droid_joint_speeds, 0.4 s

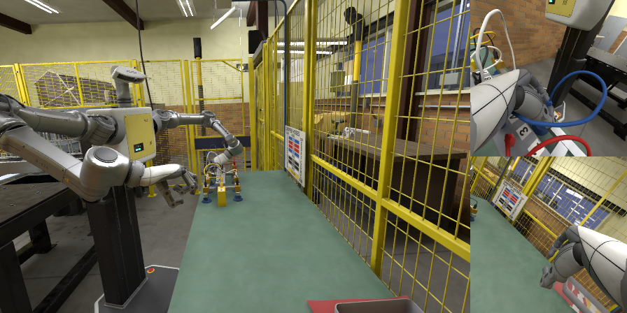R joints 50 105 -82 104 22 29 62, 579 -475 1112, 37 31 -88, 67 56 48, 12, tips 16 31 122, 18 71 123, 7 47 80, -11 44 71. L joints 54 77 -74 112 131 -87 -52, 336 352 951, -68 22 -70, 26 96 5, 2, tips 18 -38 121, 19 -62 123, 7 -49 68, -11 -47 60. Torso joints 790. Base. Camera 865 -1050 1369, -23 95 -22, 97 23 -4

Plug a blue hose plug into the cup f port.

[0.00, 0.00, 0.00, 0.00, 0.00, 0.00, 0.00, 0.88, 0.000, 0.000, 0.000, 0.000, 0.000, 0.000, 0.000, 0.000, 0.000, 0.000, 0.000, 0.000, 0.00, 0.00, 0.00, 0.00, 0.00, 0.00, 0.00, 1.00, 0.001, -0.007, -0.002, 0.001, 0.006, -0.003, 0.000, 0.000, 0.000, 0.000, 0.000, 0.000, 0.000, 0.000, 0.000, 0.000]
